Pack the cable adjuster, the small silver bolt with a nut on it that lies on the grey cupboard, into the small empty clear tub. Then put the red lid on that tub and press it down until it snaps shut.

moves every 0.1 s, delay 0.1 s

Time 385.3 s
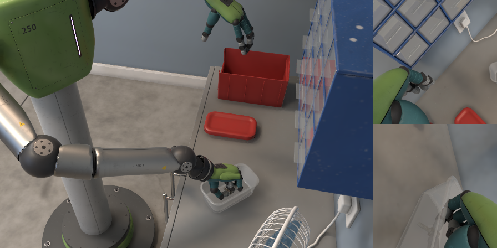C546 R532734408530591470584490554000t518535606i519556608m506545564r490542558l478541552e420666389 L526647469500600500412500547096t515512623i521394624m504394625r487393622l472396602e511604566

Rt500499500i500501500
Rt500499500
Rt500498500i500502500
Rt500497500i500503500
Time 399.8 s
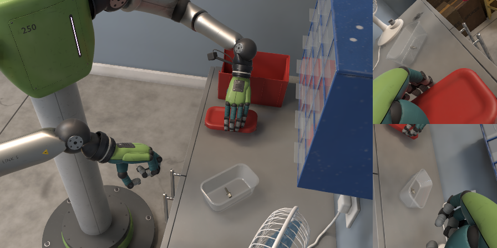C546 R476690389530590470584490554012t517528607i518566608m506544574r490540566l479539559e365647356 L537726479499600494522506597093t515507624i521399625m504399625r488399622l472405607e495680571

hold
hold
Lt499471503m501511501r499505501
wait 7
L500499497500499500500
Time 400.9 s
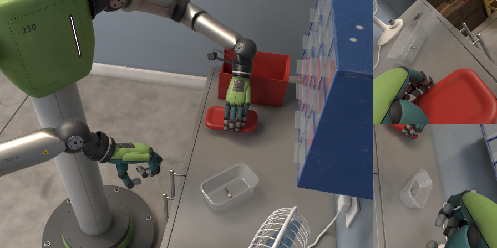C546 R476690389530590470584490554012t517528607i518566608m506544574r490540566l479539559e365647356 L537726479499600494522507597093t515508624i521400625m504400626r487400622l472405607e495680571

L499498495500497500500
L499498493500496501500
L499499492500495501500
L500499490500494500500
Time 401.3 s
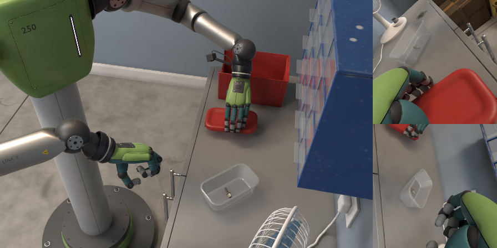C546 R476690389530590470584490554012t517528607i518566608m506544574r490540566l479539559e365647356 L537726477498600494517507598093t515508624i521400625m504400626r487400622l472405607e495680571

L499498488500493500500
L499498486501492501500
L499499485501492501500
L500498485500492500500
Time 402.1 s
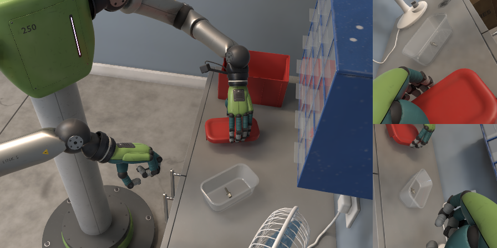C546 R476690389530590470584490554012t517528607i518566608m506544574r490540566l479539559e365647356 L536724465498600495493505600093t515508624i521400625m504400626r487400622l472405607e497684565

L500498486500491501500
L500499487500493501500
L499498488500494500500
L499498489500494500500
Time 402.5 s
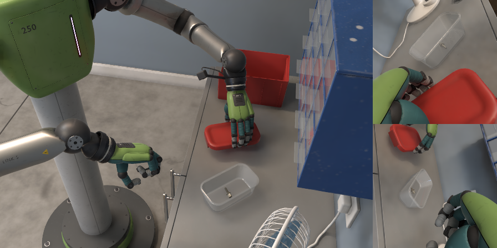C546 R476690389530590470584490554012t517528607i518566608m506544574r490540566l479539559e365647356 L536724459497600494480505598093t515508624i521400625m504400626r487400622l472405607e497687561

L500498490500494500500
L499499493500495501500
L499499495500497500500
L500500497500498500500
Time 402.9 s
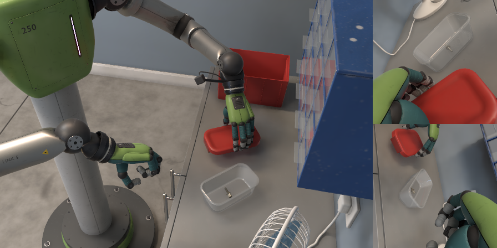C546 R476690389530590470584490554012t517528607i518566608m506544574r490540566l479539559e365647356 L535723455497600494473505596093t515508624i521400625m504400626r487400622l472405607e498689557

hold
hold
hold
L500497499t501472503
L500495497500499500500
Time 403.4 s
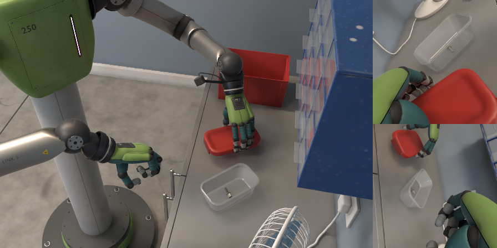C546 R476690389530590470584490554012t517528607i518566608m506544574r490540566l479539559e365647356 L535723454497600494471505596093t515508624i521400625m504400626r487400622l472405607e497690557

L499493496
L498491495500498500500
L499490493500498500500
L499490492500498500500
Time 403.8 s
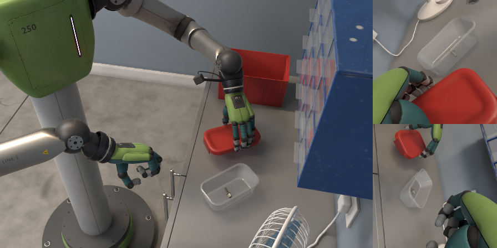C546 R476690389530590470584490554012t517528607i518566608m506544574r490540566l479539559e365647356 L535719452497600494469505595093t516508624i521400625m504400626r487400622l472405607e498690555

L499490491500497500500
L499489490500497500500
L499489488500497500500
L499491486501497500500
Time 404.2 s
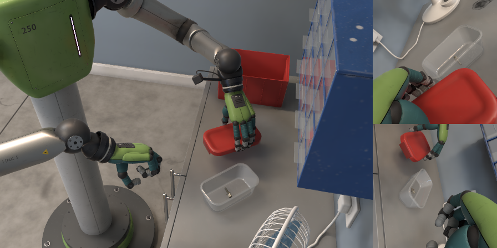C546 R476690389530590470584490554012t517528607i518566608m506544574r490540566l479539559e365647356 L535715448497600494465505594093t516508624i521400625m504400626r487400622l472405607e500691551

L498492484501497500500
L498493483500497500500t499472503
L499495481500497500500
L498497479500496500500
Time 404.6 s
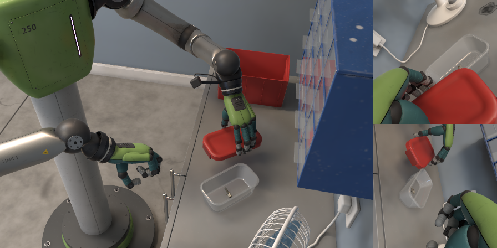C546 R476690389530590470584490554012t517528607i518566608m506544574r490540566l479539559e365647356 L534711441497600495461504592093t515508624i521400625m504400626r487400622l472405607e503692544

L498498479500496500500
L498499480500497500500
L498500480500497500500
L498501481500497500500
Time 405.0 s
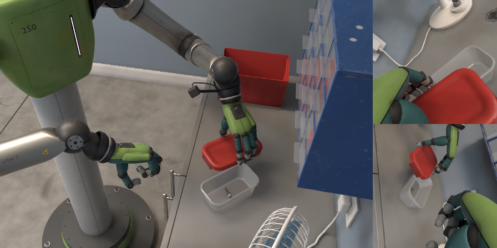C546 R476690389530590470584490554012t517528607i518566608m506544574r490540566l479539559e365647356 L533711432498600495456503590093t515508624i521400625m504400626r487400622l472405607e504695534

L498501480500497500500
L498501480500497500500
L498502481500497500500t498473503r501505501
L498502482500498500500
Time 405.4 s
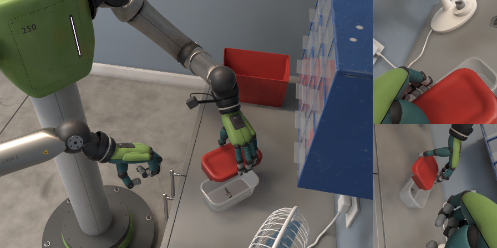C546 R476690389530590470584490554012t517528607i518566608m506544574r490540566l479539559e365647356 L532711423497600495452503587093t515508624i521400625m504400626r487400622l472405607e504697524

L499501483500498500500
L499501484500498500500
L499501486
L498502487499499499500
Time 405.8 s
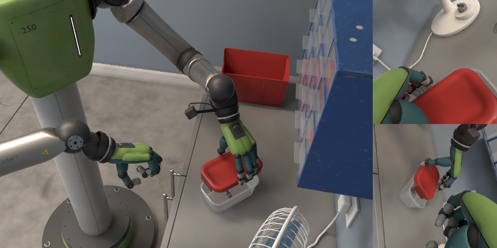C546 R476690389530590470584490554012t517528607i518566608m506544574r490540566l479539559e365647356 L531712416497600495449503586093t515508624i521400625m504400626r488400622l472405607e503697517

L499502489
L499502491500500500500
L499502492
L499502493
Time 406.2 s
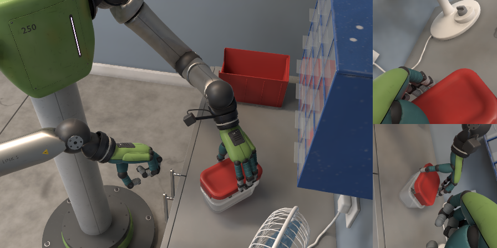C546 R476690389530590470584490554012t517528607i518566608m506544574r490540566l479539559e365647356 L530713411498600495448503586093t515508624i521400625m504400626r488400622l472405607e503698512

L500501496
hold
hold
L500501501
L500502501500499499500
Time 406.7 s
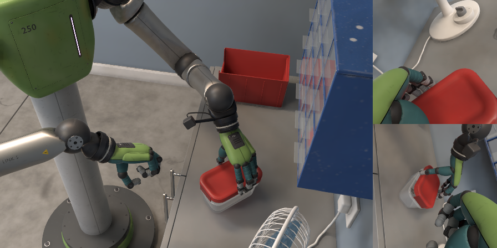C546 R476690389530590470584490554012t517528607i518566608m506544574r490540566l479539559e365647356 L530714410498600495449503586093t515508624i521400625m504400626r488400622l472405607e502698510

L500503501499499498500
L500504500
L500504500t500473503r499504501
L500505500
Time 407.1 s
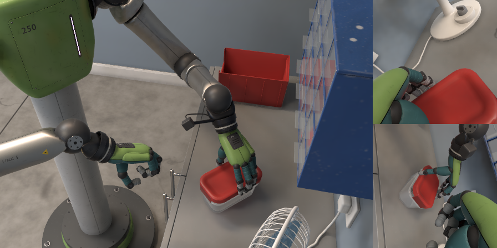C546 R476690389530590470584490554012t517528607i518566608m506544574r490540566l479539559e365647356 L530715410500600494448505585093t515508624i521400625m504400626r488400622l472405607e502699511

L500505500
L500505501
L500504501
L501504500
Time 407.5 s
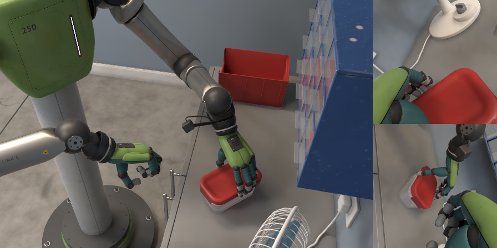C546 R476690389530590470584490554012t517528607i518566608m506544574r490540566l479539559e365647356 L530717410499600494448505585093t515508624i521400625m504400626r487400622l472405607e501699512

L501505500
L500505500
L499504500
L499503500
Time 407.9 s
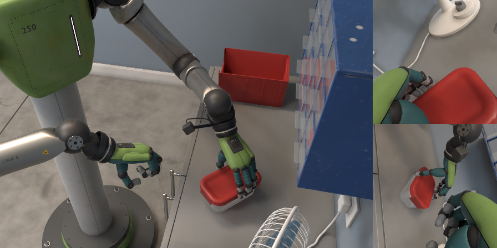C546 R476690389530590470584490554012t517528607i518566608m506544574r490540566l479539559e365647356 L531719410499600494448505585093t515508624i521400625m504400626r487400622l472405607e500700512

L500502500
hold
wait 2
L500501500
L500502500
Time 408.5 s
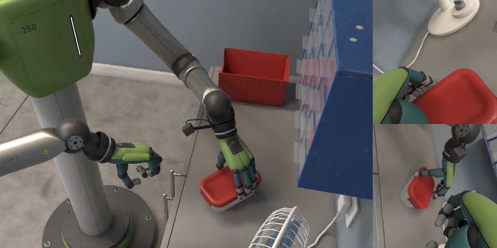C546 R476690389530590470584490554012t517528607i518566608m506544574r490540566l479539559e365647356 L531720410500600494448505585093t515508624i521400625m504400626r487400622l472405607e500700513

L500502501
L500503501
L500504500
L500504500
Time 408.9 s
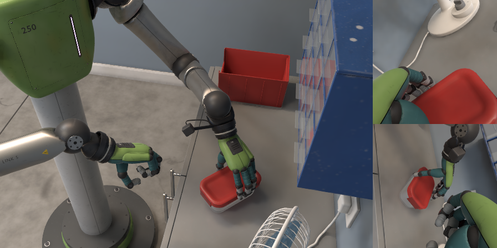C546 R476690389530590470584490554012t517528607i518566608m506544574r490540566l479539559e365647356 L531720410500600493448505585093t515508624i521400625m504400626r487400622l472405607e500700513

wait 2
L500506500t501461502i499523502m500513500r501505501
L500507500t501458502i499524502m500514500
L499508501t501457502
L499510501
L499511501
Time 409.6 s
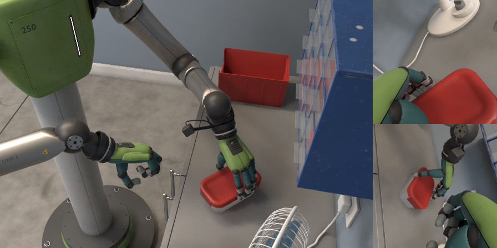C546 R476690389530590470584490554012t517528607i518566608m506544574r490540566l479539559e365647356 L531721410500600493448506585093t515508624i521400625m504400626r487400622l472405607e500700513

L499512501
L499513501
L499515501t502452501i500525503m500513500r500504500
L499516501
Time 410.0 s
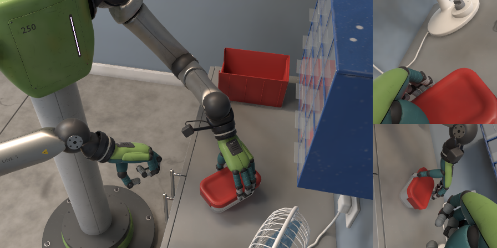C546 R476690389530590470584490554012t517528607i518566608m506544574r490540566l479539559e365647356 L531721410500600493448506585093t515509624i521400625m504401626r487400622l472405607e500700513

L499517502
hold
hold
L500518501
L500519501
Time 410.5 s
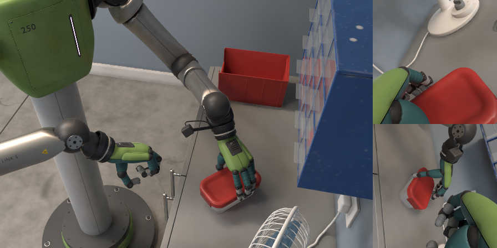C546 R476690389530590470584490554012t517528607i518566608m506544574r490540566l479539559e365647356 L530721410500600492448507585093t515508624i521399625m504400625r487399622l472405607e499701513

L500521501
L500522502
L500522502
L500523502
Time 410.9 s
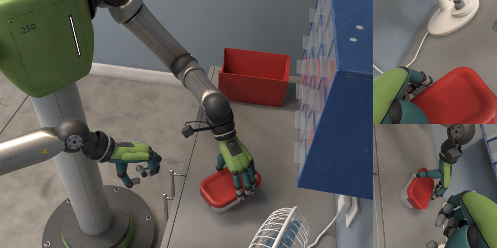C546 R476690389530590470584490554012t517528607i518566608m506544574r490540566l479539559e365647356 L531722410500600492448507585094t515508624i521399625m504400625r487400622l472405607e499701514

L500524501
L500524501
L500524502r500506501
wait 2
L500521501t501456501i499524502m500512500r500505501
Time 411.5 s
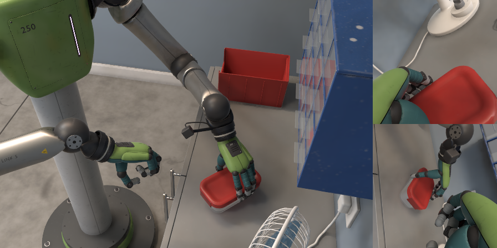C546 R476690389530590470584490554012t517528607i518566608m506544574r490540566l479539559e365647356 L531723410501600492448507585094t516508624i521398625m504400625r487400622l472405607e499701514

L500518501t501460502i499522503m500511500
L500515500t501462503i499521503m500510501r500504501
L500511500t500464503i499520503
L500508500t500465503i500519503m501509501
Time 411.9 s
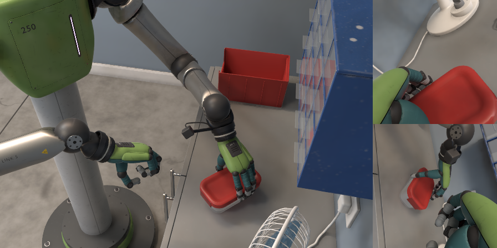C546 R476690389530590470584490554012t517528607i518566608m506544574r490540566l479539559e365647356 L531723410500600493448507585094t515508624i521399625m504400625r487400622l472404607e499701514

L500505500t500466503r500504500
L500503500r501503500
L500501500t501467503
L500499500i499518503r500505501
